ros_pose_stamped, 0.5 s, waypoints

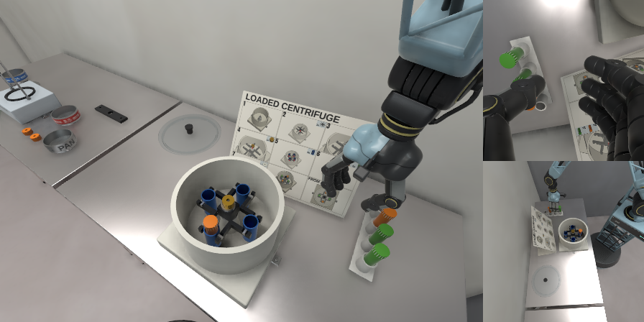R 343 -578 231, -1 2 -100, 86 51 0, 46, tips 0 -36 176, 30 34 178, 0 34 178, -30 34 178. Camera 111 -277 640, 66 -13 -74, -18 -98 1
pose: {position: {x: 0.3428, y: -0.5778, z: 0.2309}, orientation: {x: -0.497, y: -0.868, z: -0.005, w: 0.008}}
gripper: {position: 0.0460}
thumb: {thumb_x: 0.0000, thumb_y: -0.0357, thumb_z: 0.1763}
index: {index_x: 0.0303, index_y: 0.0336, index_z: 0.1780}
middle: {middle_x: 0.0000, middle_y: 0.0336, middle_z: 0.1779}
ring: {ring_x: -0.0303, ring_y: 0.0336, ring_z: 0.1781}

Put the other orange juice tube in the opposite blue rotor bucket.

pose: {position: {x: 0.3360, y: -0.7082, z: 0.1915}, orientation: {x: -0.497, y: -0.868, z: -0.003, w: 0.000}}
thumb: {thumb_x: 0.0000, thumb_y: -0.0359, thumb_z: 0.1763}
index: {index_x: 0.0303, index_y: 0.0337, index_z: 0.1779}
middle: {middle_x: 0.0000, middle_y: 0.0338, middle_z: 0.1779}
ring: {ring_x: -0.0303, ring_y: 0.0337, ring_z: 0.1780}
